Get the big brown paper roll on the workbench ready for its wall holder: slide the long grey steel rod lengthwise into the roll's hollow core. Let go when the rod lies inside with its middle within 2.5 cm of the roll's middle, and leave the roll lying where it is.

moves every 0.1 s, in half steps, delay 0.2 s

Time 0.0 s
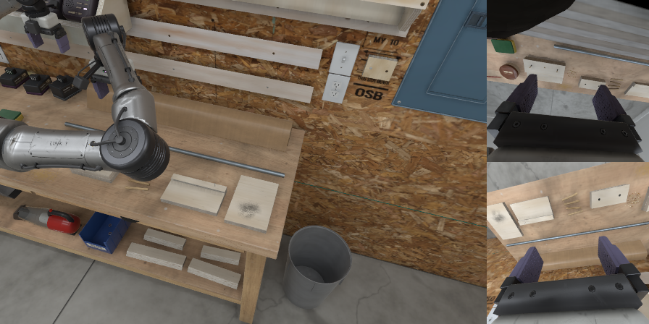C547 R421629426500600500404500527094e452607354 L341634503500600500596500473094e267622499

hold
R500504500 L500504500
R500514500e500514500 L500514500e500514500
R500530500e500530500 L500530500e500530500
R500544500e500544500 L500544500e500544500
R500552500e501554501 L500554500e500550500
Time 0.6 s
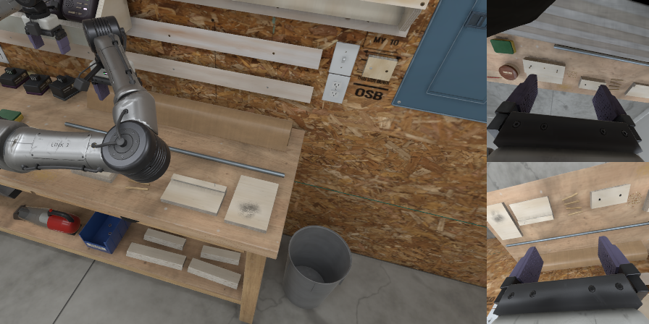C547 R421631426500600500404500527094e452608354 L342636503500600500596500473094e267623499

R500554500e501556501 L500556500e499552501
R500552500e500552500 L500552500e500550500
R500548500e500548500 L500548500e500548500
R500546500e500546500 L500546500e500546500
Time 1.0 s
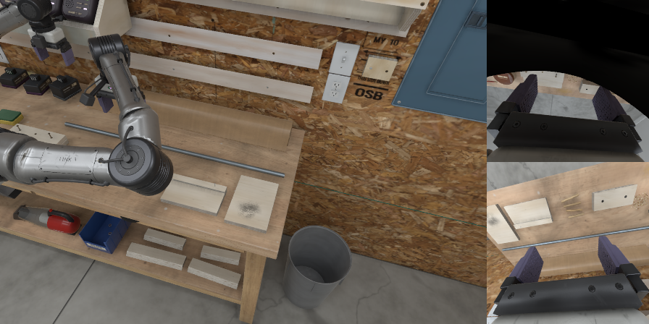C547 R421642426500600500404500528094e452619354 L341648503500600500596500473094e267634499

R500546500e500546500 L500544500e500546500
R500546500e500546500 L500544500e500546500
R500544500e500544500 L500544500e500544500
R500540500e500540500 L500540500e500542500
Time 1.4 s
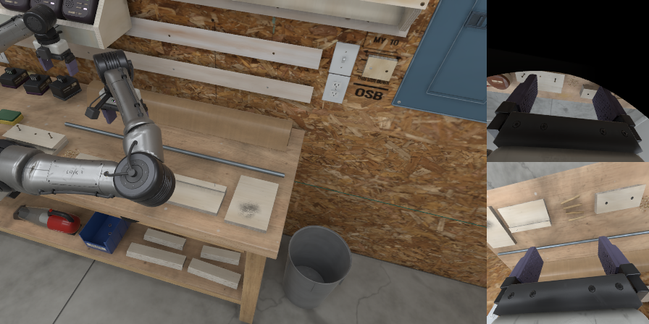C547 R421652426500600500404500528094e452629354 L341657503500600500596500473094e267644499

R500532500e499532499 L500532500e500536500
R500520500e497518497 L500520500e503524500
hold
hold
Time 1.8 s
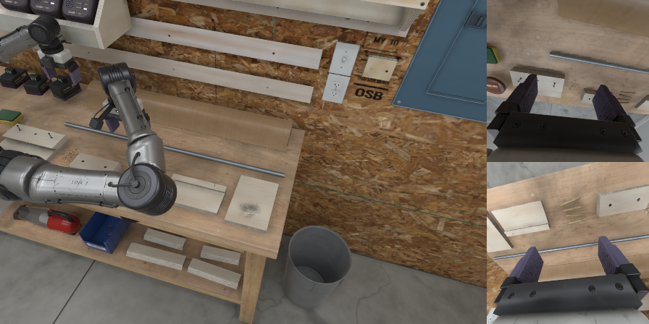C547 R421660426500600500404500527094e452637354 L341665503500600500596500473094e267652499

hold
hold
hold
R505510520500486500461
R513518543500470500500
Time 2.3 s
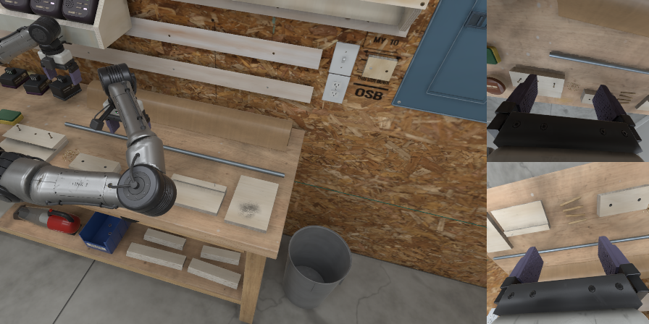C547 R421660426500600500404500527094e452638354 L341665503500600500596500473094e267653499

R519526559500456500500
R520530566500450500500
R520536569501448499500
R520538569501448499500
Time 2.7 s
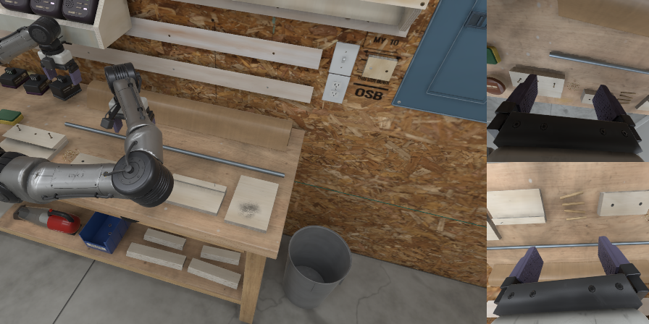C547 R423663433500600500400500509092e450629357 L341665503500600500596500473094e267653499

R520540569503448500500
R520542566501446501500
R519546564500446500500
R518550560501448499500
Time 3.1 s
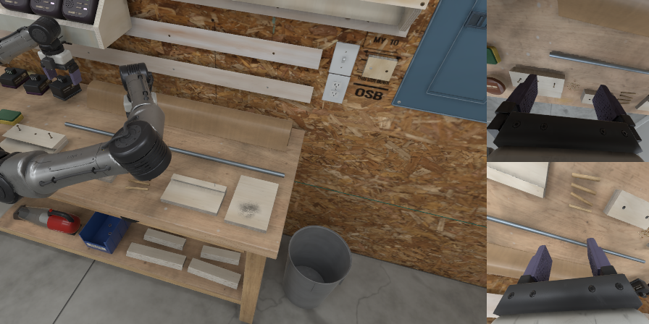C547 R427671447500600500404500472056e448619369 L341665503500600500596500473094e267653499

R518554557503448500500
R517558553501446501500
R514562547500446500500
R513568543501448499500
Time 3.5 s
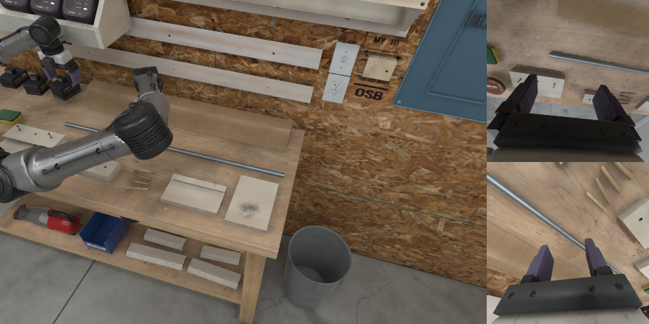C547 R431683461500600500424500435055e447618385 L341665503500600500596500473094e267653499

R510572534501448499500
R508574526501450499500
R505562514501456501500
R503548506501468501500
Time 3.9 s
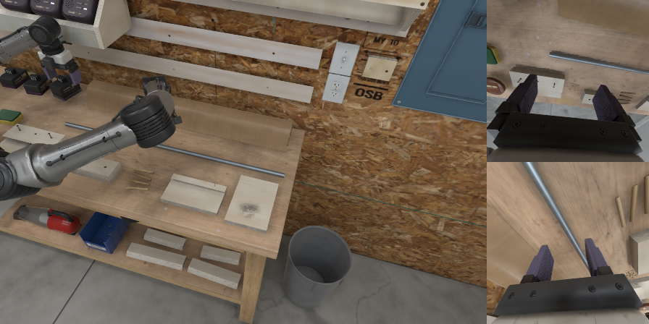C547 R433697469500600499454500411055e447622396 L341665503500600500596500473094e267653499

R501526501501482499500
hold
hold
R500500500
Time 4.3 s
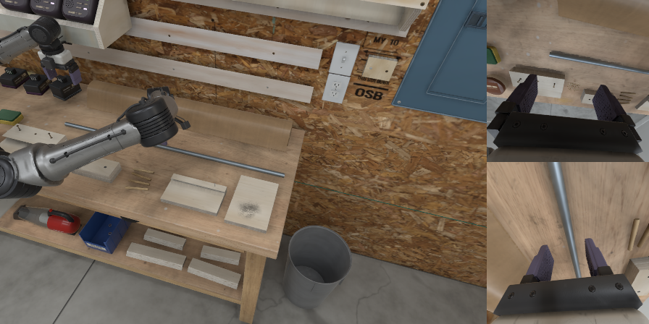C547 R434705471500600500472500404055e448625398 L341665503500600500596500473094e267653499

R499504499
R496522498
R493540498499500501483e504522510
R492552497e502522514
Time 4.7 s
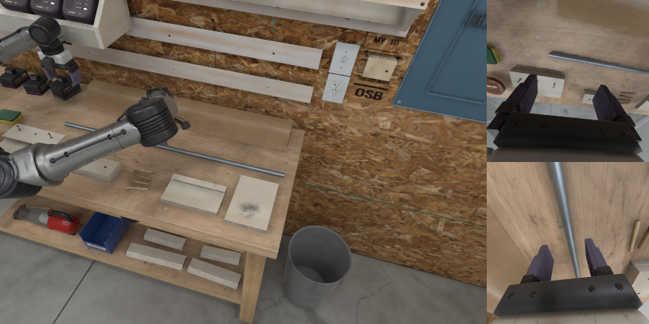C547 R434706471500600500472500404055e448625398 L341665503500600500596500473094e267653499

R493554498501500501471
R497542500
R500528500500500500500e497502514
R500514500e497496508
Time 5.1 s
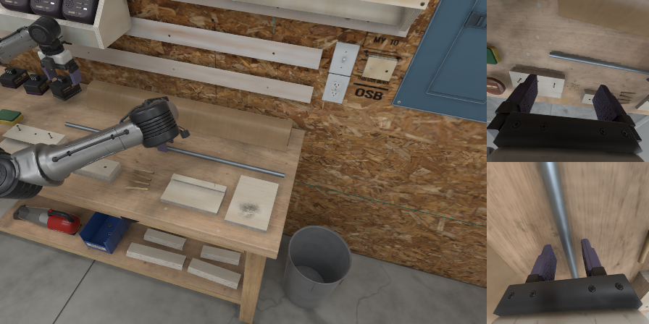C547 R432717470500600500472500404040e448629401 L341665503500600500596500473094e267654499

Re497496506
hold
R500498500500500500474
hold
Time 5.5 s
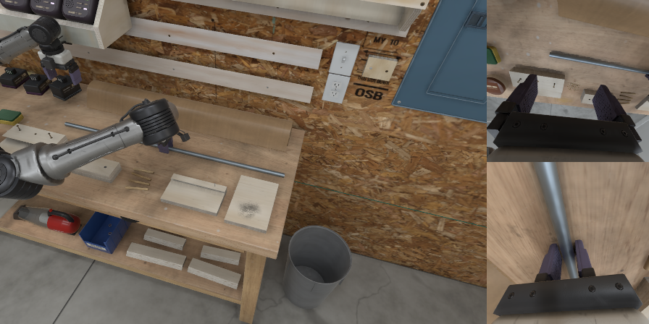C547 R432719470500600500472500404026e447629403 L341666503500600500596500473094e267654499

hold
hold
hold
hold
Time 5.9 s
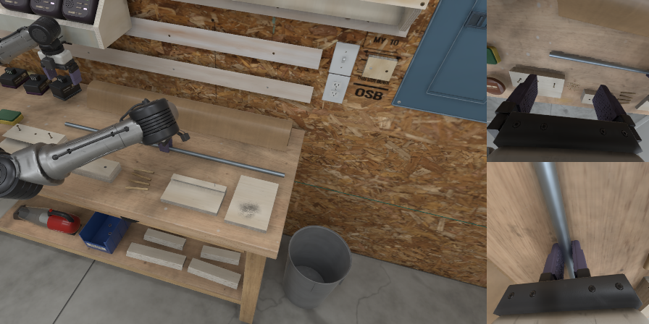C547 R432719470500600500472500404017e447629403 L341665503500600500596500473094e267654499

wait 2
R500486500
R504468499
R511446498500502500500
R521430496500504500500
R534432493500508500500
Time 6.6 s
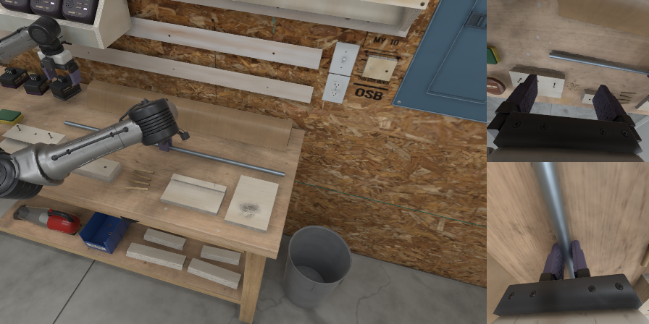C547 R432716470499600500472500404017e448628402 L341666503500600500596500473094e267654499

R546442487500510500500
R546460485500510500500
R539474489
R524488494499502499500
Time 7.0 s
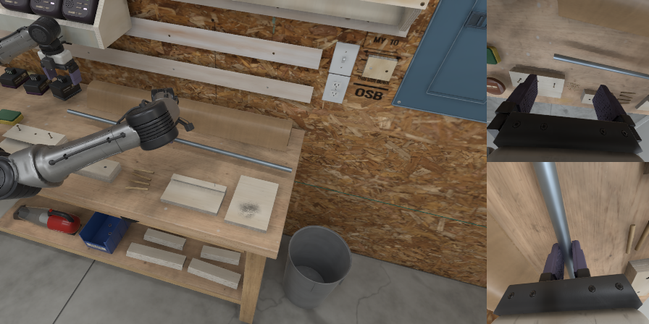C547 R439704468499600500468500405017e449625394 L341665503500600500596500473094e267654499

hold
hold
hold
B500498500
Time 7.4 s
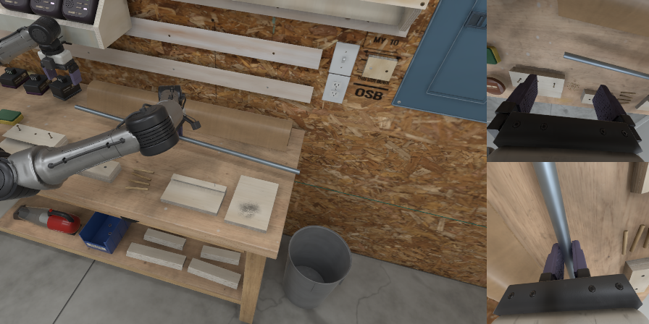C547 R444700467499600500465500406017e449625391 L341666503500600500596500473094e267654499

B500493502
B500485505
L504500499 B500476507
B500467509
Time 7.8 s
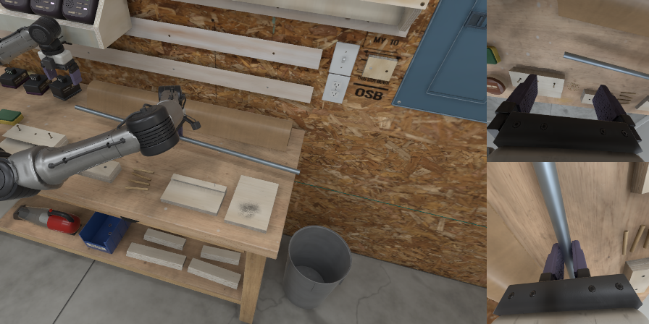C547 R445701467499600500466499406017e452625391 L342666502500600500596500473094e269654498

B499459511
B499452514
B499446516
B498441517
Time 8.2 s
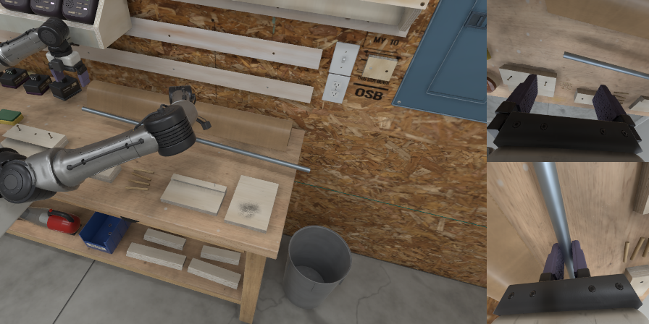C547 R455701467499600500468500405017e462625391 L351666500500600500597500475094e277654494

B497437518
B496433519
B494430520
B493428521
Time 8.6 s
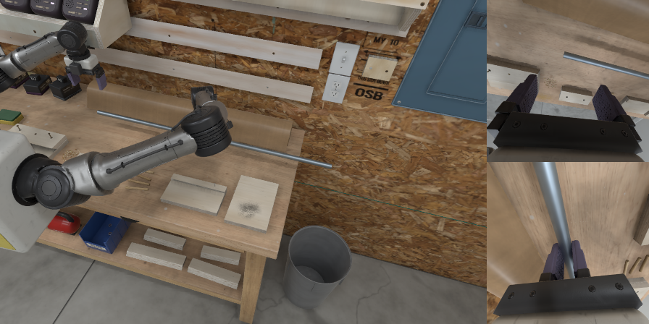C547 R474701467499600500472499404017e485625392 L369666495500600500598500480094e295654486

B493426521
B491426521
B490428520
B490431520
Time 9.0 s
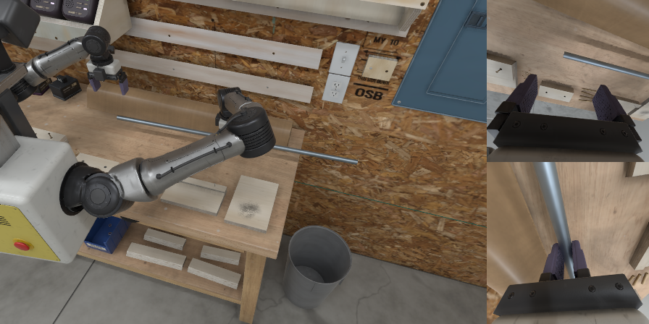C547 R500701467499600500479499402017e519625392 L393666487500600500599500487094e323654472

B489434519
B488438519
B488443517
B489448515
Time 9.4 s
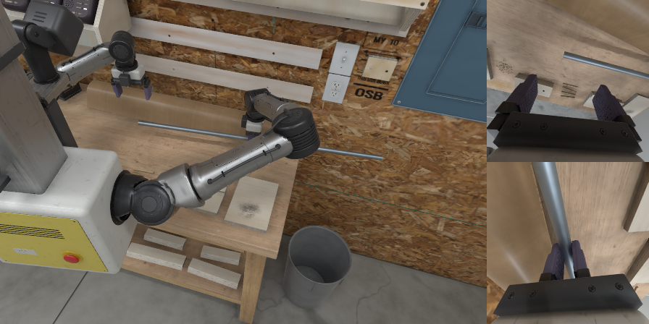C547 R522700466499600500485499401017e545625392 L414665480500600500600500492094e344654461

B491455513
B492464511
B495483509
B499496507
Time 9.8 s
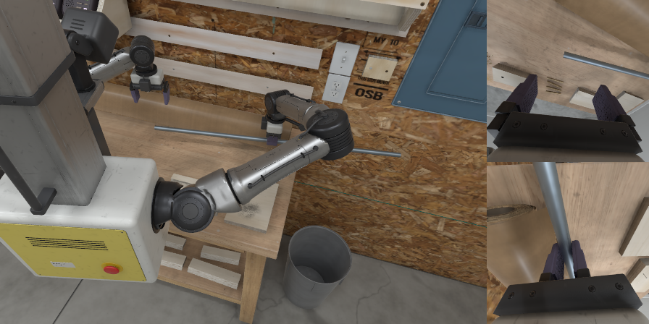C547 R538700465500600500489499401017e562625392 L429666475500600500600500497094e359654453

B501502504
hold
hold
hold
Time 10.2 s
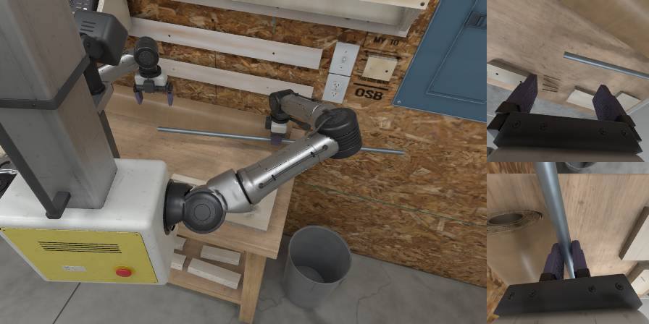C547 R536701467499600500491500400017e562625394 L428665475500600500600500499094e358654452

hold
hold
hold
hold
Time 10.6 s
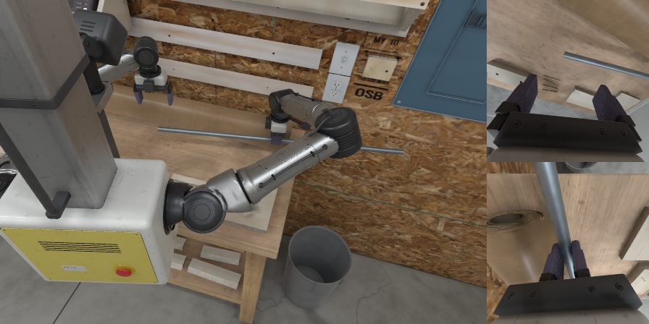C547 R538701466499600500490499400017e562625394 L429666474500600500600500498094e358654452

R517498498510500499500
R533498497520500498500
R551496493530502497500
R563494491535502497500
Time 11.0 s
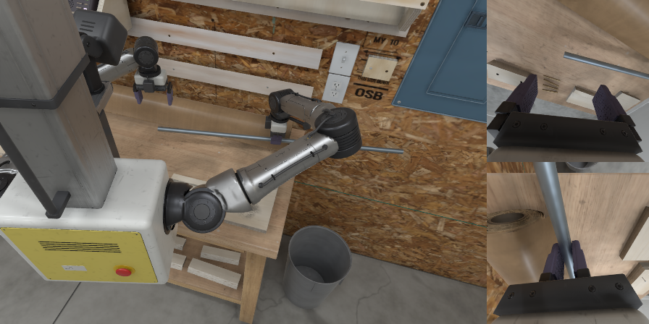C547 R539700466500600502491502400017e563626393 L429666474500600500600500498094e358654452

R567496487538504497500
R567498481540504496500
R569498477540506496500
R573498473540506498500e511684391
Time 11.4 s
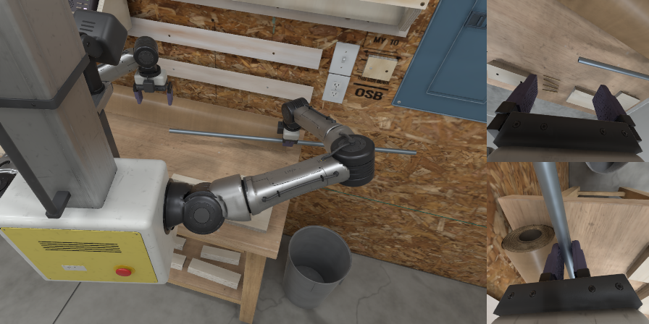C547 R551700464503597526491526404017e571636376 L429666474500600500600500498094e358654452

R582498464540508498500
R594500454535510497500
R597498445531514495500
R601498438523514495500
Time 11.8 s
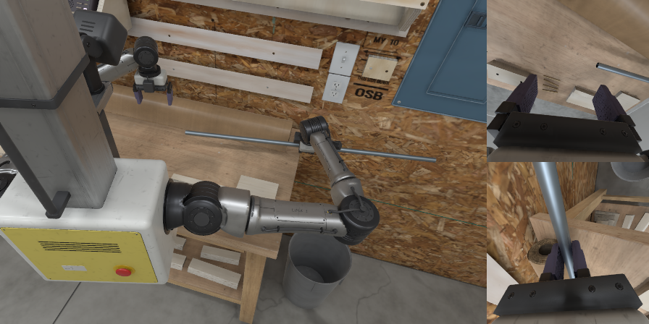C547 R566700459507585552489552415017e574671354 L429666474500600500600500498094e358654452

R601498433513516496500
R597498431507516499500
R594496428503516500500e483518461
R593496427500514500500
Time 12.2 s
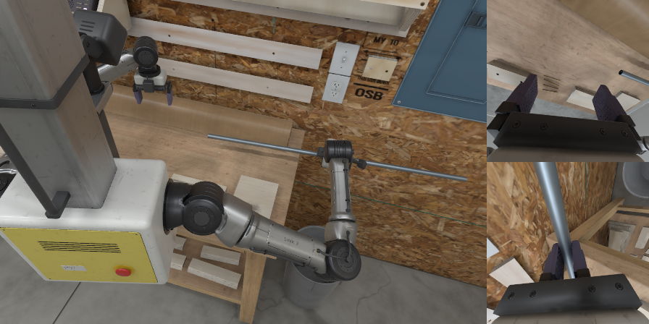C547 R587700446514575565484566427017e566693341 L429666474500600500600500498094e358654452

R592496425499516499500
R592498425499518499500
R592498425500516500500
R593498427500516500500
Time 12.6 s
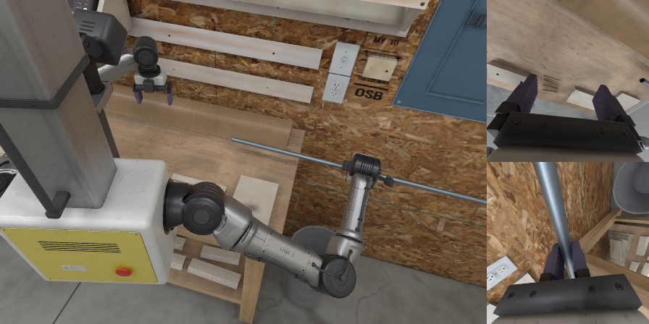C547 R606701431521574563476567430017e563696333 L429666474500600500600500498094e358654452

R596498430501516499500
R597500434500516497500
R600502442499514499500
R602502454499512499500
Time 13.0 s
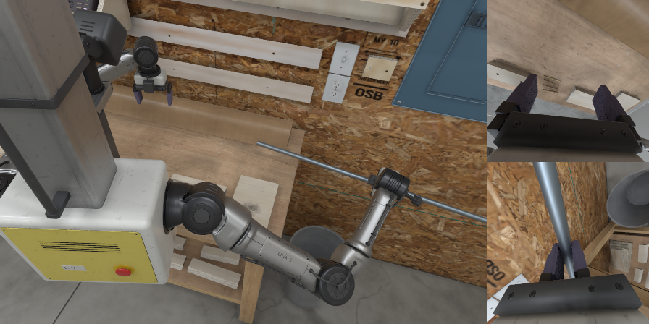C547 R626702415528574561468567433017e562697331 L429666474500600500600500498094e358654452

R603504475501510499500
R595508499501510499500
R574510529500508497500
R552508555
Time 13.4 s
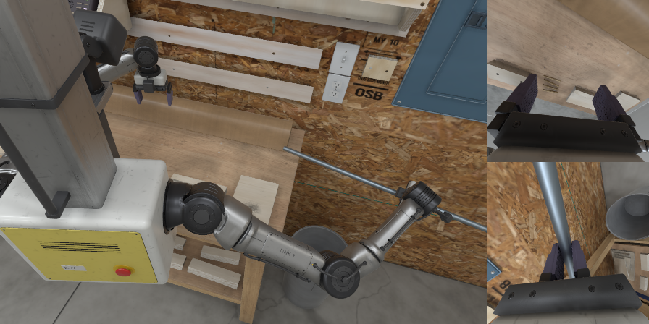C547 R646704405532575558463567435017e565692335 L429666474500600500600500498094e358654452

R532506572500502497500
R517500574
R509496560
R504494543
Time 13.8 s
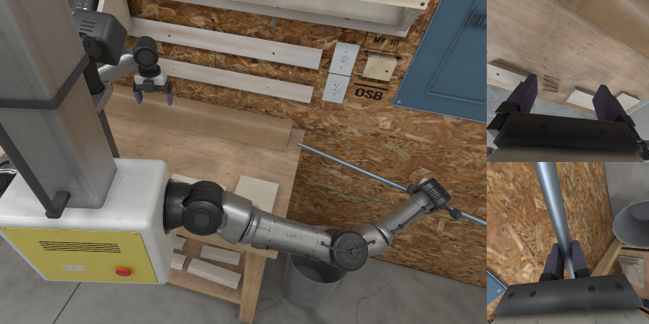C547 R658709416535575557460567437017e571682351 L429666474500600500600500498094e359654452

R503492524e505480514
hold
hold
hold
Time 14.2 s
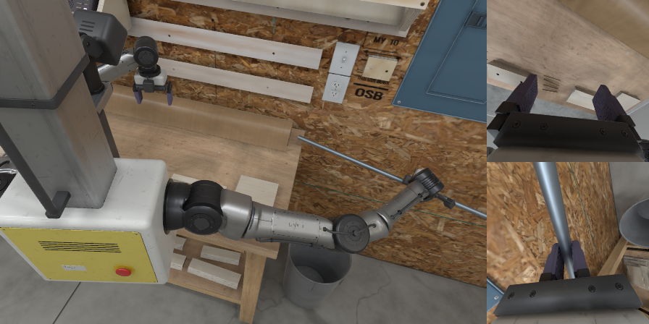C547 R659709423535574557460567437017e572679355 L429666474500600500600500498094e359654452

hold
hold
R501494501
hold
hold
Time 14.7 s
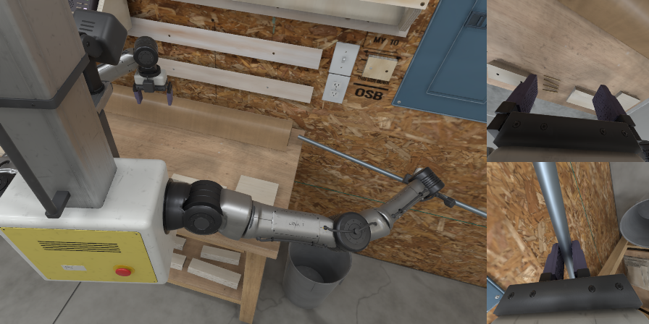C547 R659709423535574557461567437017e573678355 L429666474500600500600500498094e358654452

R503496500
hold
hold
R493498512499498499500
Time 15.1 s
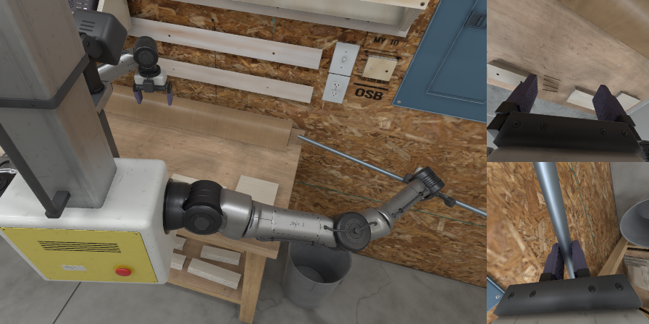C547 R659708423535574557461567437017e573678355 L429666474500600500600500498094e358654452

R484498524499496499500
R481498532500494500500
R483498538501492501500
R484496542501492499500
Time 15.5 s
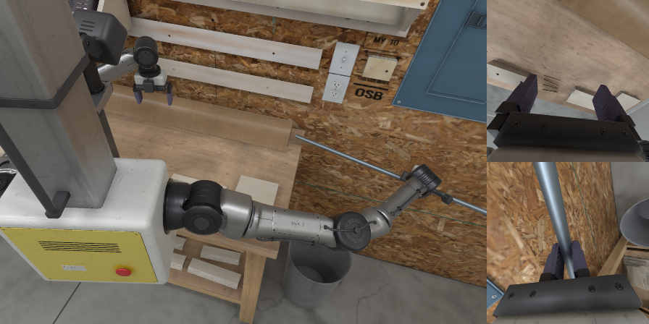C547 R657708426535575557462567436017e573678355 L429666474500600500600500498094e358654452

R484496542500492497500
R482498542499492499500
R482498545500492500500
R480496549501492501500
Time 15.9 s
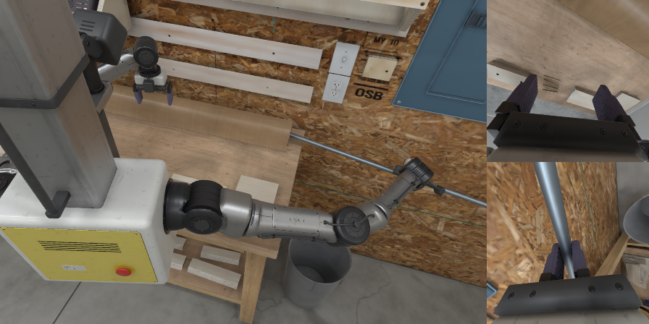C547 R653708435531574559466567434017e573677359 L429666474500600500600500498094e358654452

R477496552500490500500
R473496556500488500500
R467496561501486499500
R460496565501486499500
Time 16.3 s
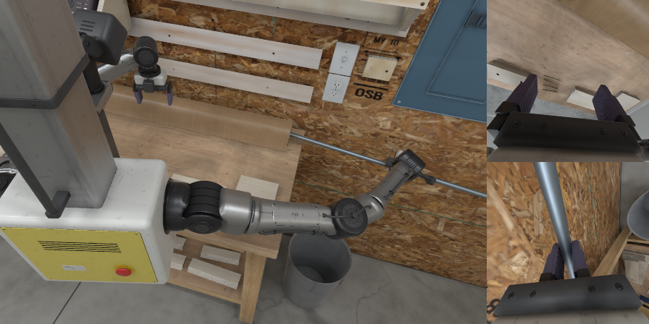C547 R648708445527575561470567431017e573677364 L429666474500600500600500498094e358654452

R450498569500488500500
R437498567501488501500
R423498561501488501500
R411498548e504504477
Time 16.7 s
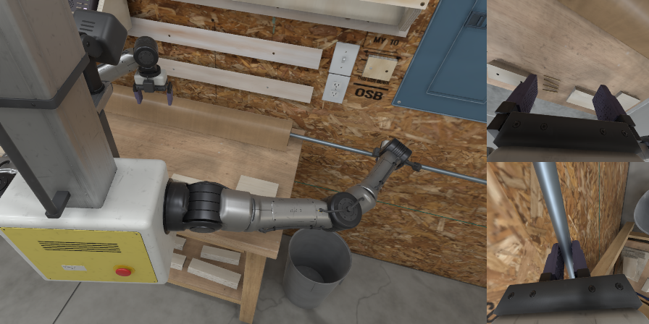C547 R638708459521574563477567429017e571679371 L429666474500600500600500498094e359654452

R401498538e507496463
R397498531
R394498530
R396498532
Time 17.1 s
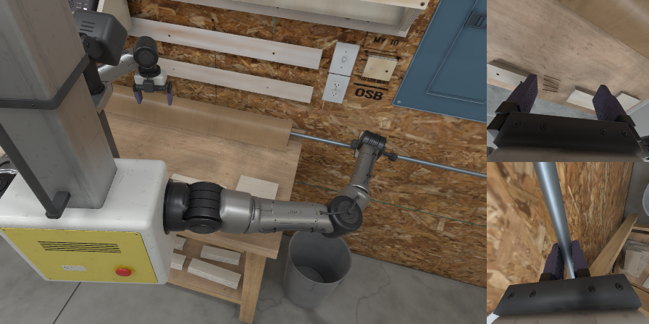C547 R619709469520574564479567429017e571680368 L429666474500600500600500498094e359654452

R397504531501496504500
R397508531
R396510532503496506500
R396508532503496506500
